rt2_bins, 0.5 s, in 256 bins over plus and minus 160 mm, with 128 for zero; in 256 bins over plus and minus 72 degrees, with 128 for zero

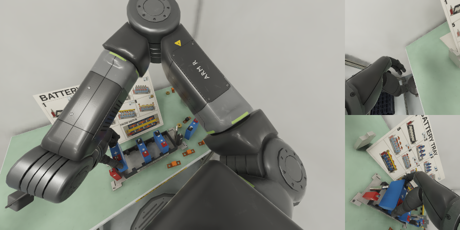R 333 -33 146, -6 -34 -94, 99 -17 0, 94, tips 14 -9 124, 24 103 125, 7 99 126, -10 43 56, -22 41 51. L 455 342 216, 0 0 -100, -100 0 0, 36, tips 15 -21 124, 24 -72 125, 6 -72 126, -10 -40 66, -21 -39 59. Base. Head -42 45. Camera 84 -50 532, 48 -47 -74, -67 -74 5

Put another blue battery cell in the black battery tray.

0 129 128 101 128 128 128 42 128 128 128 128 129 128 128 128 128 128 128 128 128 128 128 128 128 128 128 128 128 160 128 128 128 128 128 128 128 128 128 128 128 128 128 128 128 128 128 128 128 128
